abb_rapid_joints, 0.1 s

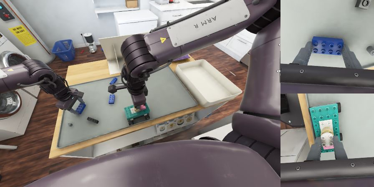R joints 128 23 -110 125 -66 26 96, 351 -46 134, 0 0 -100, 100 9 0, 24. L joints 117 54 -130 106 -68 10 27, 461 292 30, 0 0 -100, -93 37 0, 62. Torso joints 688. Base. Head -12 54. Camera 126 -14 539, 57 -12 -81, -21 -98 0
T_ROB_R: MoveAbsJ [127.5,22.7,-110.1,124.6,-66.2,25.6,96.1], vmax, fine, tool0;
T_ROB_R: g_MoveTo 24.4;
T_ROB_L: MoveAbsJ [117.2,53.8,-130.5,106.5,-68.3,10.1,27.0], vmax, fine, tool0;
T_ROB_L: g_MoveTo 62.3;
Set_torso [687.9];
Set_base [0.0,0.0,0.0];
Set_head [-12.1,54.0];

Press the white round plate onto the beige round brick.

T_ROB_R: MoveAbsJ [127.5,22.5,-110.5,124.5,-65.9,25.4,93.2], vmax, fine, tool0;
T_ROB_R: g_MoveTo 0.0;
T_ROB_L: MoveAbsJ [117.1,53.7,-130.5,106.3,-68.2,10.1,27.0], vmax, fine, tool0;
T_ROB_L: g_MoveTo 52.4;
